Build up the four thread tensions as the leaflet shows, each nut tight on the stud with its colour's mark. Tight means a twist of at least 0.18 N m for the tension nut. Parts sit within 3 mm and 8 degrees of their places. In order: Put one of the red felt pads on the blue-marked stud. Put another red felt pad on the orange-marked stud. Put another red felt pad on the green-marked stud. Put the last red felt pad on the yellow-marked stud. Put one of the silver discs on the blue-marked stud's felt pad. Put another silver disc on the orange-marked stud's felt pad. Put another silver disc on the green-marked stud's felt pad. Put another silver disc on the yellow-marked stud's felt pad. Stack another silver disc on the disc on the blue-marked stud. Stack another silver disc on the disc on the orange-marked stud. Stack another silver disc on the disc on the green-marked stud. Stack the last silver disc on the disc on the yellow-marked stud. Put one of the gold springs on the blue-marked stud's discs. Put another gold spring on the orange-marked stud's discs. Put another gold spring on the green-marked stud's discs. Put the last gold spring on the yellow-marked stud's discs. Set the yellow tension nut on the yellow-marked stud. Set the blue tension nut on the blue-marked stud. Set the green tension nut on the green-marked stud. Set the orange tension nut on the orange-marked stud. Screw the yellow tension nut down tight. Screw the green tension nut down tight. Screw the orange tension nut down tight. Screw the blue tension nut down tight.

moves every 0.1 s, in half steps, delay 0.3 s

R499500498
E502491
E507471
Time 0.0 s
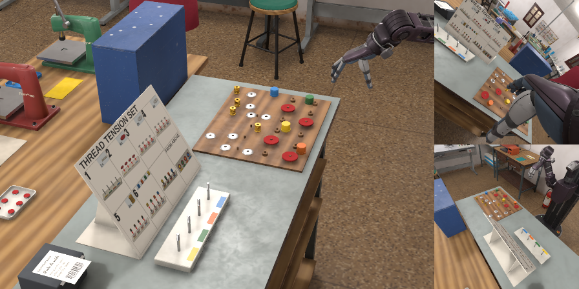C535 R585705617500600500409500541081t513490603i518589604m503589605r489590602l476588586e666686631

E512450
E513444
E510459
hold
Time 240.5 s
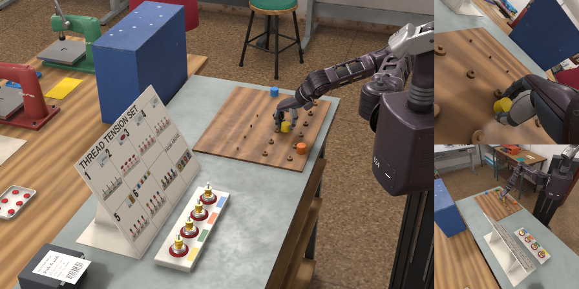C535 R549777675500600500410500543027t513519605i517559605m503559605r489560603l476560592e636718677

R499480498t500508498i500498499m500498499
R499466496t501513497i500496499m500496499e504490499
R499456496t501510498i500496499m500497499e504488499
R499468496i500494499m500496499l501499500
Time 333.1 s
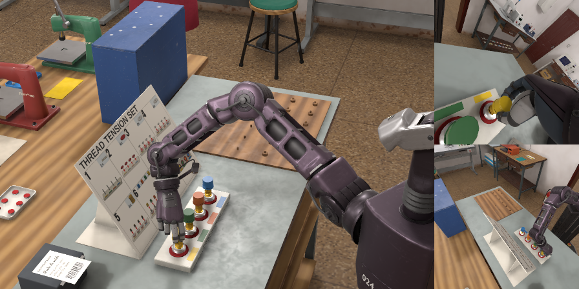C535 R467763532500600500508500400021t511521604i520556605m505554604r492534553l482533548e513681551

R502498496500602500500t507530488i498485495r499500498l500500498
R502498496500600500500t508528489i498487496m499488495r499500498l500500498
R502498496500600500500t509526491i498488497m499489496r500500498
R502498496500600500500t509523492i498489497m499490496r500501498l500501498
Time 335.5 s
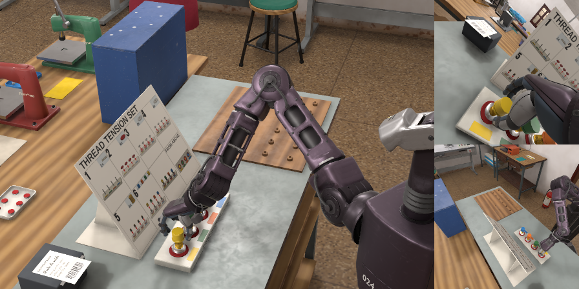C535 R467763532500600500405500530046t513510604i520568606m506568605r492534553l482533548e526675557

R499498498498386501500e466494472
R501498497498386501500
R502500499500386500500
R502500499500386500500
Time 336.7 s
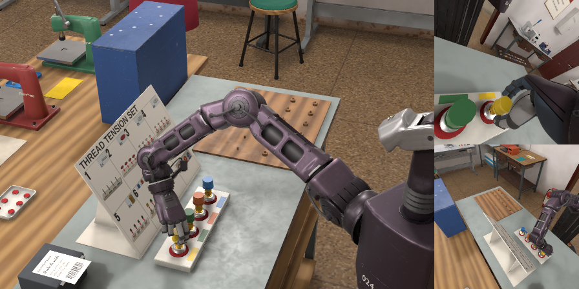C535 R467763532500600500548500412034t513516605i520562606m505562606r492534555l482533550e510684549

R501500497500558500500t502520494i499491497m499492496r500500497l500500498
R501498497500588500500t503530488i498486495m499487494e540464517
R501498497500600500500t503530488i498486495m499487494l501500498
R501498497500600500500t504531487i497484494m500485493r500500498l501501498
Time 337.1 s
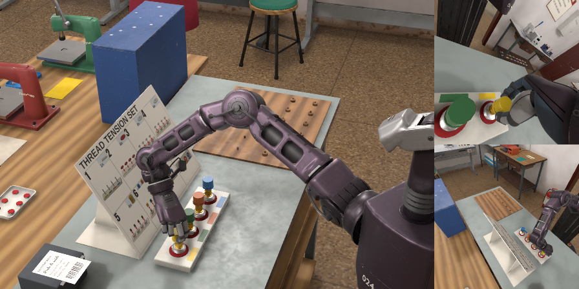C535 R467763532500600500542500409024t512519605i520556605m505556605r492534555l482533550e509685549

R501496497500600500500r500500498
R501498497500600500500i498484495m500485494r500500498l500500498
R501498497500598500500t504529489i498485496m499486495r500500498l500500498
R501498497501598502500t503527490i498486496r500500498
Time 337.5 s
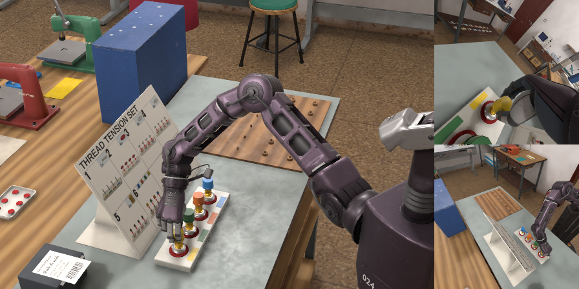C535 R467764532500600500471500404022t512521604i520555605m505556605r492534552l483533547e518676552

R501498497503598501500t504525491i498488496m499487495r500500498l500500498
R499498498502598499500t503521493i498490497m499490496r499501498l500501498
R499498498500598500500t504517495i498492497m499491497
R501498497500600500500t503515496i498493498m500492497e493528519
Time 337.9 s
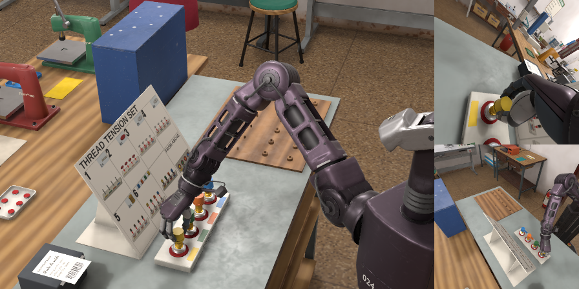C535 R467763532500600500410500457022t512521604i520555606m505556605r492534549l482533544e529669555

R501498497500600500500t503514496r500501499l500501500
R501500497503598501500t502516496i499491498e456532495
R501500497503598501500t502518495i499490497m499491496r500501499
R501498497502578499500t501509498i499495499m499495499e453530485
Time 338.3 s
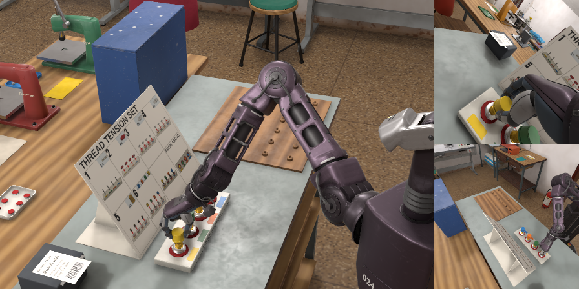C535 R467763532500600499402501520023t513521604i520556606m505556605r491535548l482534543e530673558

R501498497500542500500t500499500i499500500m500499500r500499500e470508483
R501498497500514500500t500498500i499503500m501502500
Rt501496500i500505500m501504500
Rt501490499i500511499m500510499r500500501l500499502
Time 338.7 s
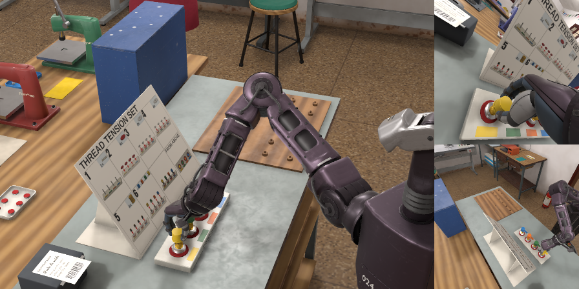C535 R467763532500600500431500573023t512520604i520556606m505557606r491536547l482535543e521680557

Rt500491500i500511499m500511499r500499503
Rt500495500i500507500m499507500l500498505
Ri500502500r500499505l500500503
R501500497500494500500r500500504l500500503
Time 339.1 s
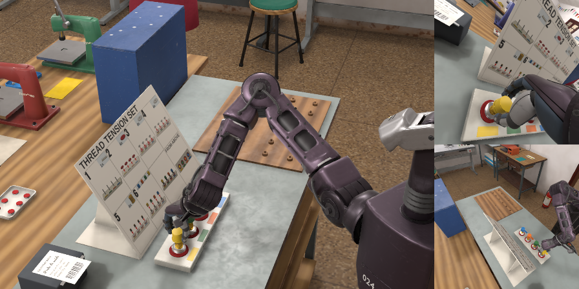C535 R467763532500600500434500575042t513512604i520566605m506566605r492535549l482534544e519679555

R501500497500460500500i500499500m500499500r500500503
R501498497501422502500r500500502e545470511
R502498499501402502500r500500502l501500501
R503498498500398500500
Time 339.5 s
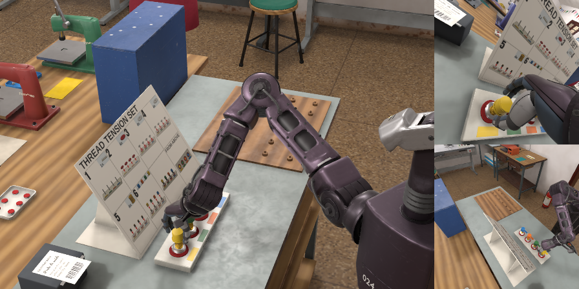C535 R467764532501600500430501571046t513510604i520568605m505569606r492534553l481534548e520679555

R502498499500400500500
R500498500500400500500l500499501
R499498498500400500500
R499498498500400500500
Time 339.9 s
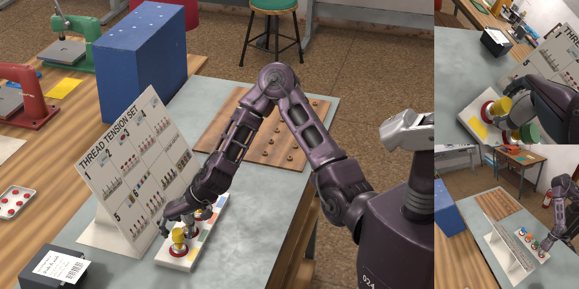C535 R467763532500600500400500509045t513510604i520568605m505568605r492534555l482534549e529673558

R501500497499400498500e463508483
R501500497499400498500
R502502499499400498500
R502500499499400498500
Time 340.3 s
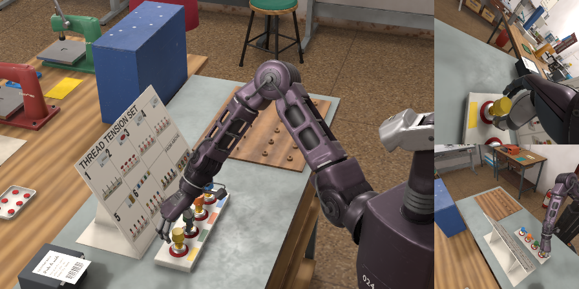C535 R467763532500600500427500432045t513510604i520568605m505568605r492534556l482533550e526669553

R501500497500402500500
R501500497500400500500
R503500498499400498500e450546482
R503500498499408498500
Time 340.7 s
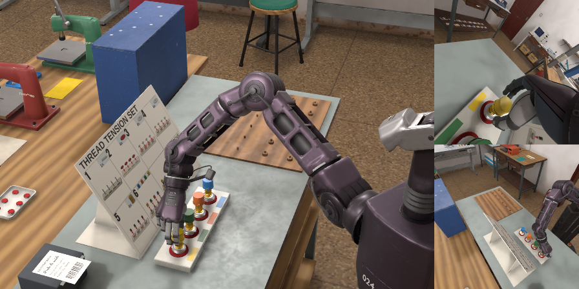C535 R467763532500600500483500401045t513510604i520568605m505568605r492534556l482533550e519675552

R502500496499444498500
hold
R502498499500498500500
Rt500506500i500494500m500494500
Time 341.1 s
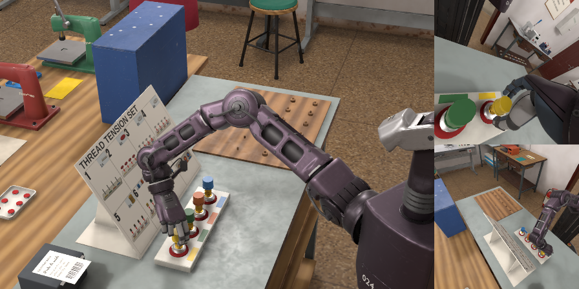C535 R467764532500600500550500413045t513510604i520568605m505568605r492534556l482533550e509684549

R502498499t500512500i500488500m500488500
Rt500512500i500488500m500488500
Rt500510500i500494500m500494500
Rt500499500i500499500
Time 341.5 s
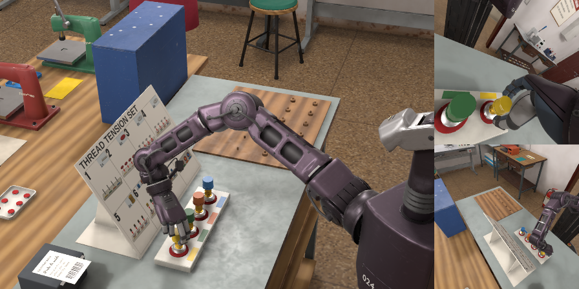C535 R467763532500600500552500415034t513516604i520562605m505562606r492534556l482533550e508686548

Rt501510497i499493498m500495497r500500499l500500499
Rt502522492i498487496m500489495r500500497l501500498
Rt503530487i498483494m499486493
R503498498500508500500t503529488m499487494l501500498
R502498496501542502500t503529488i497482494m500485494r500500498l501500498
R502498496501580502500t504529488r500500498
R501498497500600500500r500500498l500500498
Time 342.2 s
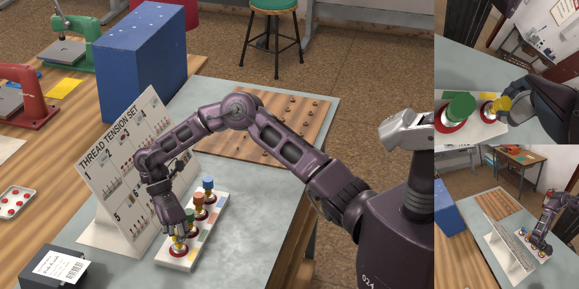C535 R467764532500600500552500414021t513522604i521557605m504556604r492534553l483533548e508685549

R501498497500604500500e545454511
R501498497500604500500t507530488i498485495r500500498l500500498
R501498497500606500500
R499498498500604500500t508529489i498486496m498487495r500501498l500501498
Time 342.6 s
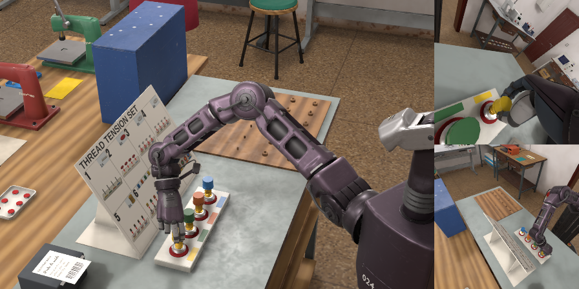C535 R467764532500600500506500400021t510521604i520555605m506555605r492533551l483533546e515680552

R501498497500596500500t509528490i498487496
R502498499502562499500t511526490i498488496m498488495
Rt512524491i498489496m499488495r500501499l500501499
Rt514522492i497490496m500488495
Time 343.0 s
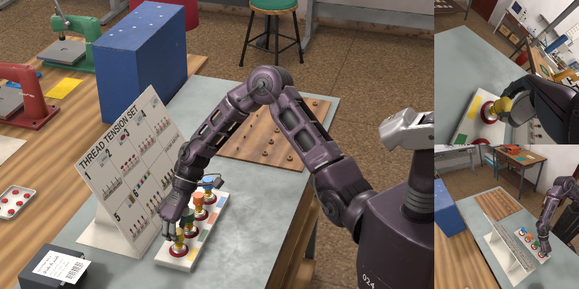C535 R467764532500600500435500424021t508521604i520554605m506555605r492534549l482533544e525671553

Rt514521493i497491497m500489496
R500498500501504502500t514522493r499501499l500501500
R501498497500524500500t514524491i498489496m499488495
R501498497500546500500i498488496
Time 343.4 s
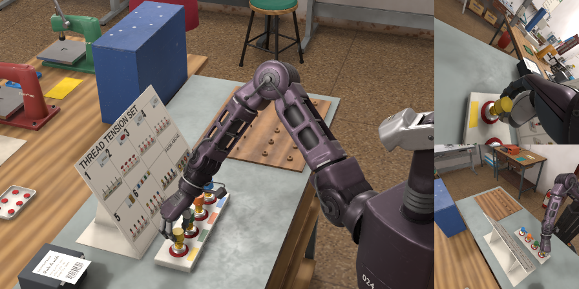C535 R467764532501600500417500445021t507522604i521554605m505556605r492535548l482534543e528669554

R501498497500556500500
R501498497500554500500t514526491i497487496m499487495
R501498497500534500500t515526490
Rt516526490
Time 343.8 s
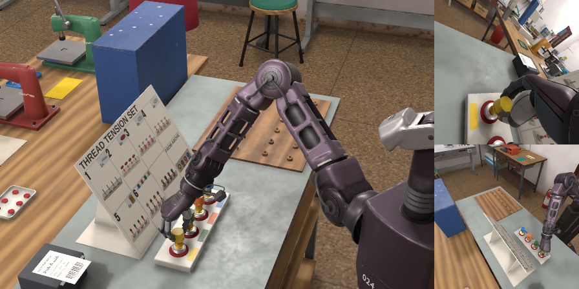C535 R467764532500600500409500459021t509522604i521555605m506556605r491536547l482535543e529669555

R502498496502504499500t517525491i497488496
hold
Rt516524492m499488495
Rt512518495i498491497m499491496
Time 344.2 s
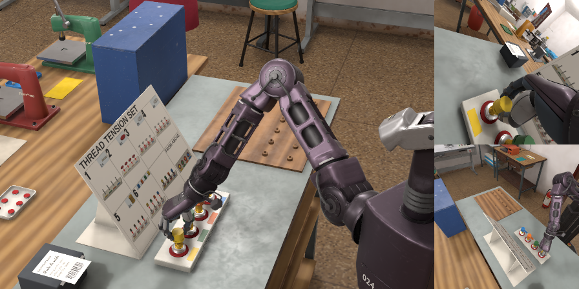C535 R467764532500600499402500482021t508522604i521554605m506556605r491536547l482535543e531671557

Rt505506499i499497499m500497499
Rt500499500i500501500m500501500
Rt501497500i500503500m500503500
Rt501495500i500505500m500505500
Rt504488500i500513500m500512499r500500503l500498502
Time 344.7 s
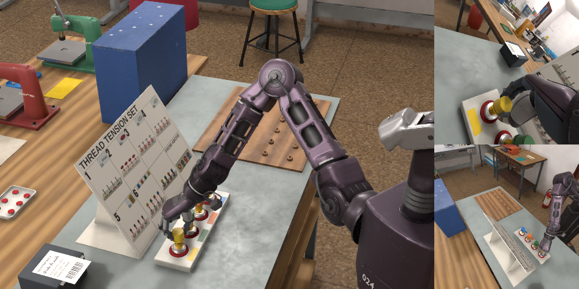C535 R467763532500600500402500483022t507521604i521555605m505556605r491536547l482535543e530670557

R500500500t504491501i499511500m500510500r500499503l500499502
Rt504495501i499506500m500505500r500498506l500498505
Rr500499504l500499503
Rr500500503l501498503
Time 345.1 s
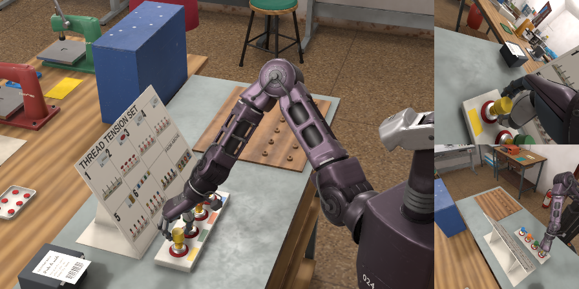C535 R467763532501600500401501483040t509513604i521565605m505566605r491535549l482534544e530670556

R501496497t501501500r500500502l501499502
R501478497l501500501
R501460502r500500502l500501501
R508450521501498502500
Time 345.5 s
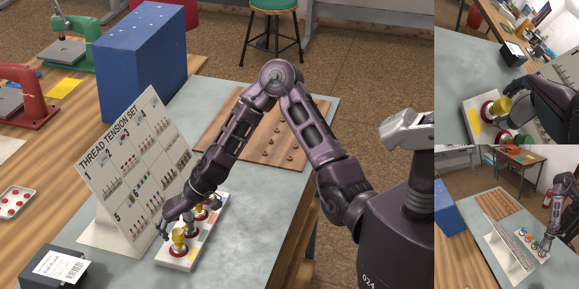C535 R467763532501600500401501483046t512510605i520568605m505568605r491534553l482533548e530670556

R518452543500496500500l500500501
R523470559500494500500
R524488563500494500500
R519500552500496500500
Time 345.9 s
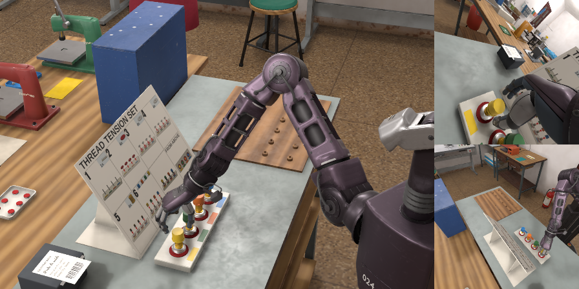C535 R468757534500600500402500483045t512511605i520568605m505568605r491534555l482533549e533663552

R515504538500496500500
R509504518
hold
hold
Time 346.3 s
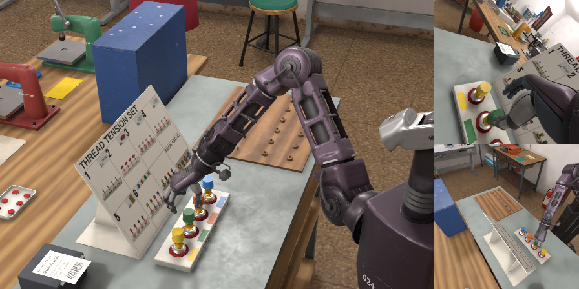C535 R472753546500600500402500479045t512511605i520568605m505568605r491534556l482532550e539660551

hold
hold
hold
R500500496
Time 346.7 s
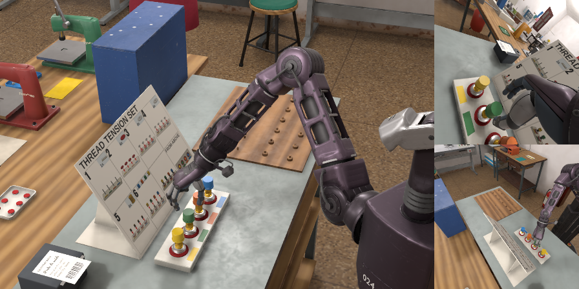C535 R473753549500600500403500478045t512511605i520568605m505568605r491534556l482532550e540660552

hold
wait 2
R501514497
R501528497
R500536500
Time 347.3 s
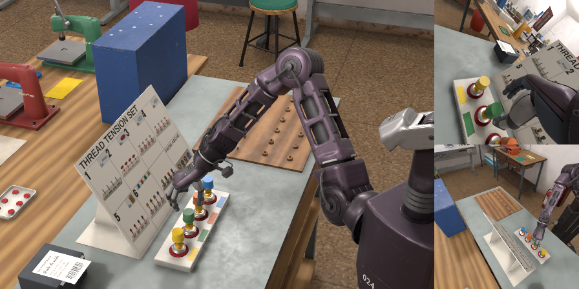C535 R473753549500600500402500478045t512511605i520568605m505568605r491534556l482532550e540660552

R500534500
R501524497
R501514497500494500500
R501506497500458500500
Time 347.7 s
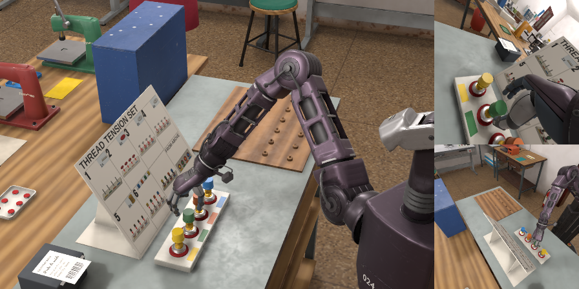C535 R473759549500600500403500478045t512511605i520568605m505568605r491534556l482532550e539666558

R501502497500418500500
R501500497500398500500
R501500497500392500500
R501500497500394500500
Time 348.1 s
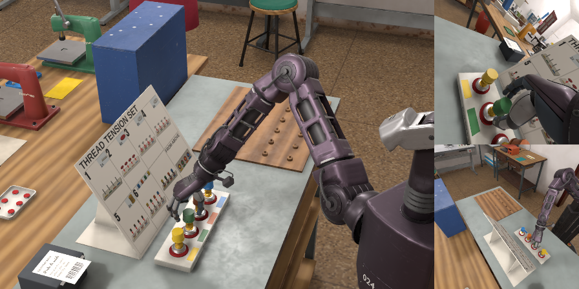C535 R473762549500600500409500458045t512511605i520568605m505568605r491534556l482532550e535668558

R501500497502396499500
R502498496502396499500
R503498498499402498500t500506500i500494500m500494500
R502500499499436498500t500512500i500488500m500488500
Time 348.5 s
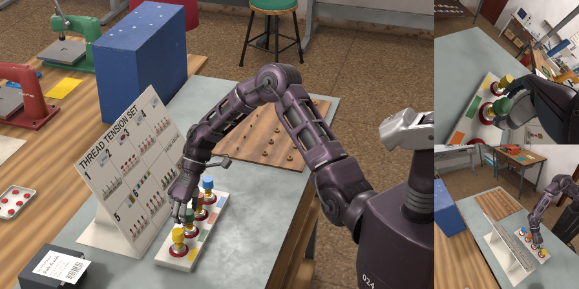C535 R473762548500600500457500410045t512511605i520568605m505568605r491534556l482532550e528674557

R502500499500472500500t500512500i500488500m500488500
R502498496500490500500t501503499i499498499m500498499
R502498496500502500500t501512497i499495499m500496498r500500498l500501499
R501498497500538500500t503524492i498490497m500491496l501500498
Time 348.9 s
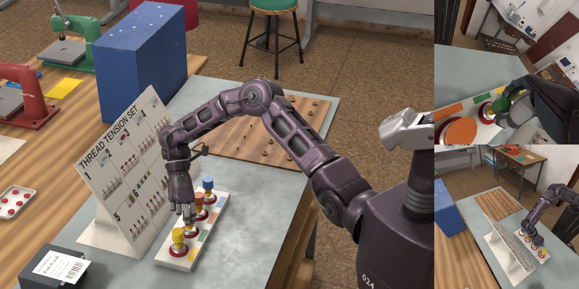C535 R473762549500600500521500402034t512516605i520562606m505562606r491534556l482532550e519683557

R501498497500576500500t504531488i498485496m499487495r500500497l501500498
R502498496500596500500i498486495l501500498
R501498494500600500500t504531487i498484495m499487495r500500498l501500498
R501498494500602500500t505531487r500500498
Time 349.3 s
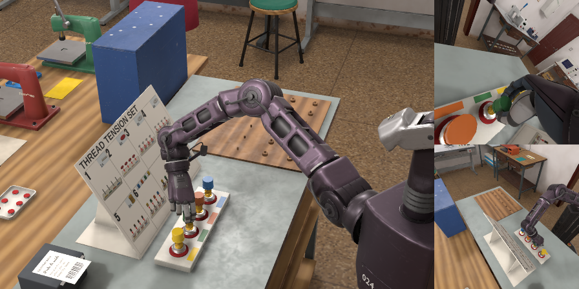C535 R473762549500600500515500401023t512521604i520557605m505556604r491534554l482533549e520682558

R501498494500602500500r500500498l500500498
R500498496500600500500t506531487i498486495m500489495r500500498
R500498496500600500500t506529489i499487496m501490496r500500498l500500498
R500498496500602500500t506526490i499488496m501491496r500501498l500501498
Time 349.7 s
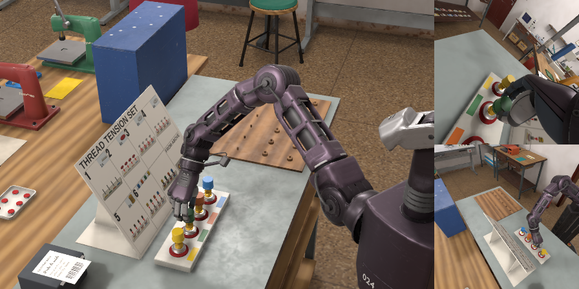C535 R473762549500600500446500416021t510521604i520555605m504554604r492534552l483533546e529673558

R500498496500600500500t506524491i499489496m500492497r500501498
R501498494500600500500t506522493i498490497r500501498e522524526
R501498494500600500500t506521493i498491497m500493497l500501499
R498498494500600500500r500501499
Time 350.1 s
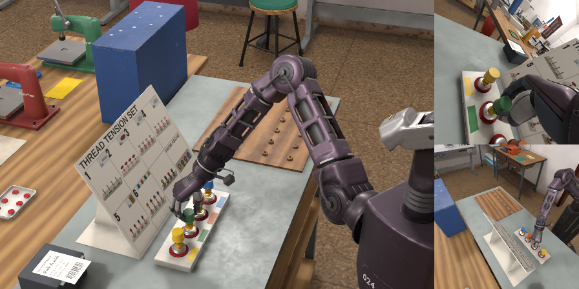C535 R473762549500600500403500474021t510521604i520555605m505555604r492534549l482533544e538668559

R498498494500602500500t506522493i498490497m500492497e452530500
R498498494502600499500t506524492i498488497m500490497l500501500
R498500494502594499500t505520494i499490497m500492497e439528487
R498500494501562502500t501507499i500496499m500497499e456512483
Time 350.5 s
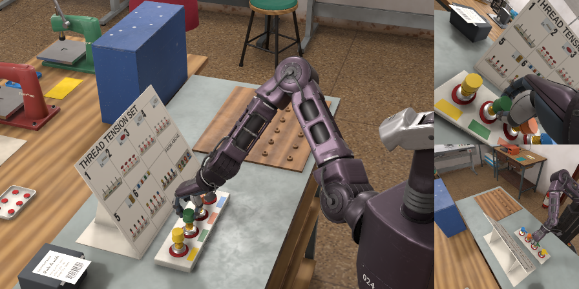C535 R473762549500600499416501554022t511521604i520556605m505556604r492535547l482535543e536675563

R498498494501526502500t500499500i500501500m500501500l500499500
R500498496500506500500t500497500i500503500m500503500
Rt501495500i500505500m500504500
Rt502488500i499512500m500512500r500498502l500500502
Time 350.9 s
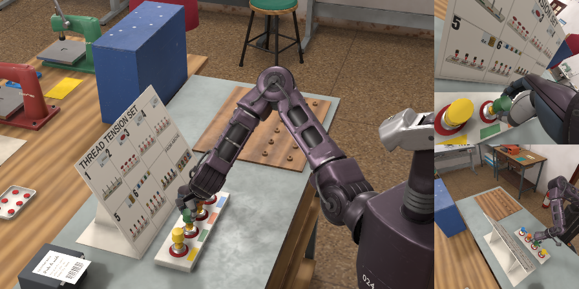C535 R474762549500600500456500590023t510521604i520557605m505556605r492536547l482535543e528678560

Rt502491500i499509500r500498505l501499503
Ri500505500m500506500r500500504l501499505
Rt501499500r500500503l500500503
R501500497500494500500m500499500l500500502
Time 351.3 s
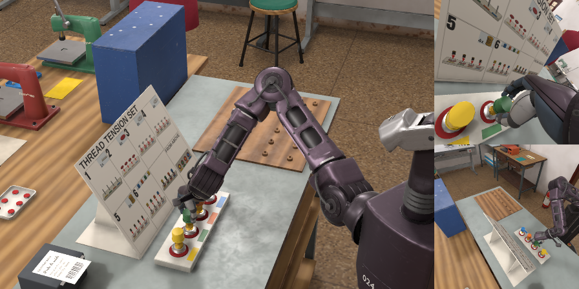C535 R473762549500600500457500590035t511515604i520563605m505563605r492535548l481534543e527678560

R499500498500454500500r500500502l500500501e523478499
R499498498500412500500r500500502l500500501
R502496499500392500500l500500501
R503498498500386500500r500500502l500500501
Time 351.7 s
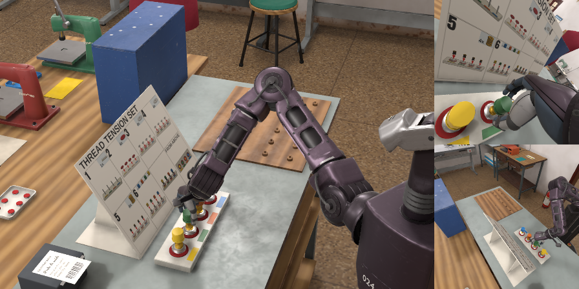C535 R473763548500600500452500588046t512510604i520568605m505568605r492534552l482534548e529676560

R502500499500386500500
R499498498500386500500l501499501
R499498498498386501500
R501498497498386501500e467500486
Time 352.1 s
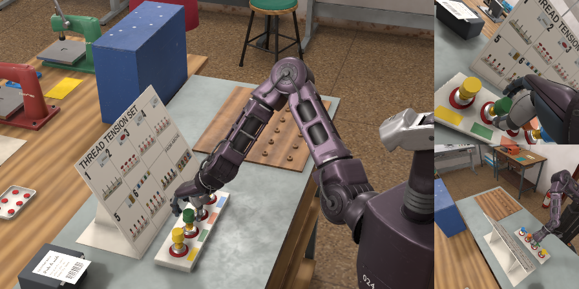C535 R473762549500600500407500538046t513510604i520568605m505568605r492534554l482533549e538672561

R502500499500386500500
R503500501500388500500
R502500499500388500500
R501500497500388500500
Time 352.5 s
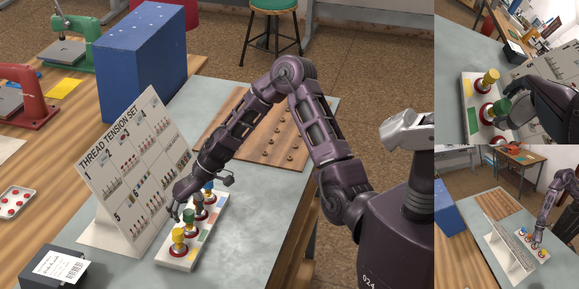C535 R473762548500600500415500447046t513510604i520568605m505568605r492534555l482533550e534670558

R502500496501388497500
R501500497501394497500t500506500i500494500m500494500
R502500499499434498500t500512500i500488500m500488500
R502500499500472500500t500512500i500488500m500488500
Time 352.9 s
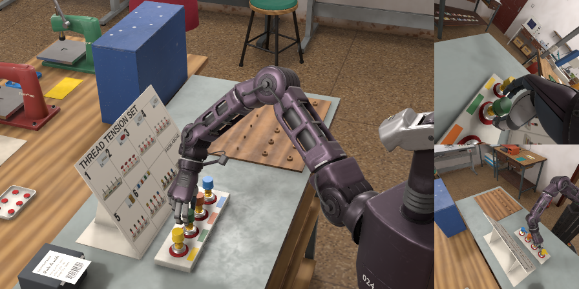C535 R473762548499600500472500404046t513510604i520568605m505568605r492534555l482533550e527677559

R502498496500490500500t500509500i500494500m500495500
R502498496500502500500t500499500
R501498497500538500500t501511497i499494498m500495498r500500499
R501498497500576500500t502524492i498488496m500489496r500500497l500500498
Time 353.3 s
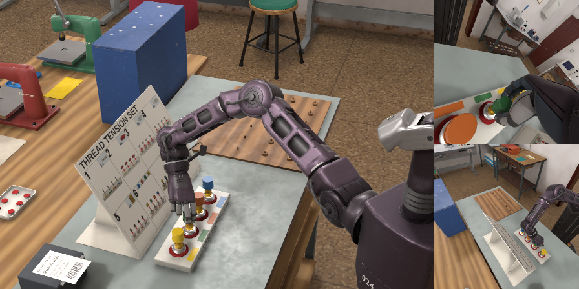C535 R473762549500600500524500403026t513519605i520558606m505558605r492534555l482533550e520684559

R501498497500596500500t503527490i498487496m499489495
R501498497500600500500t504529488i498486495m499489495l501500498
R500498496500602500500t505530488i497485495m499488495r500500498l501500498
R500498496501600502500t505529488m500488495r500500498
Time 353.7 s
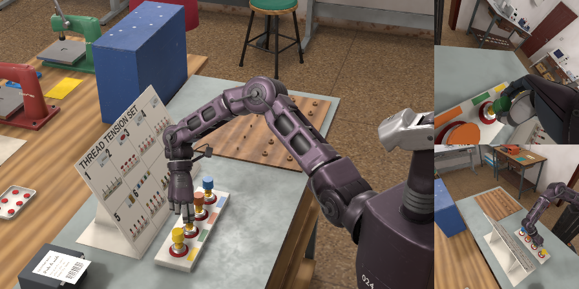C535 R473763549500600500498500400023t512520604i520556605m505555604r492534554l482533549e523681559

R500498496501600502500i497486495r500500498l500500498
R500498496500600500500t505527490i498487496m501490496r500500498l500500498
R500498496500600500500
R500498496500600500500t505524491i498488496m500491496r500500498l500501498
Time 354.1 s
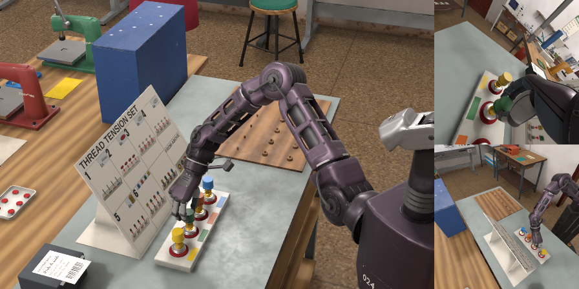C535 R473763549500600500431500427021t511521604i520555605m504555604r492534552l483533547e533672559

R500498496500598500500t505523492m500491496
R500498496500598500500t505521493i498489497m500492497r499501498e491520513
R500498496500600500500l500501499
R498498494500600500500
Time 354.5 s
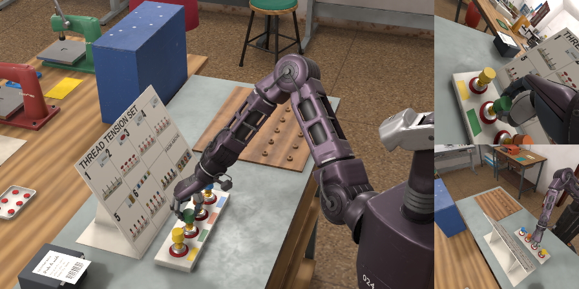C535 R473763549500600500400500493021t511521604i520556605m505555605r492534549l483533544e540669560

R498498494500600500500i498488496m500491496r500501499
R498498494500592500500t503516495i498491497m500493497e441524486
R500498496502560499500t501505499i499497499m500498499e453506478
R500498496502526499500t500499500i500501500m500501500r500499500
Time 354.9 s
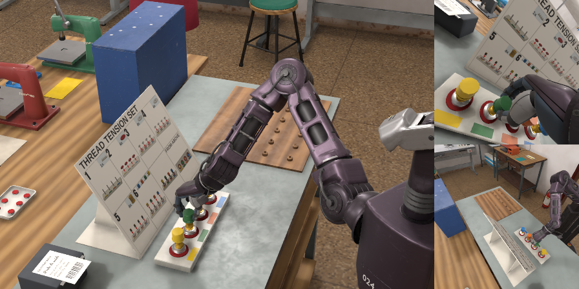C535 R474763549500600500427500569022t512522604i521557605m504556605r491535548l482534543e533676562

R498498497t500497500i500503500m500503500e490496492
Rt500495500i500505500m500505500
Rt501488500i500511500m501512500r500499502l500498502
Rt501491500i499509500r500499505l500499504
